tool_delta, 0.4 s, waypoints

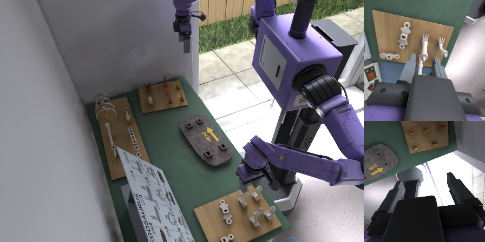R -18 708 1143, 0 100 0, -22 0 98, 94. L 199 870 479, 0 100 0, 92 0 38, 37. Base. Camera 1822, -3 74 68, 100 4 0

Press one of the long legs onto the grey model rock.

R500500500 L499500538500500500500
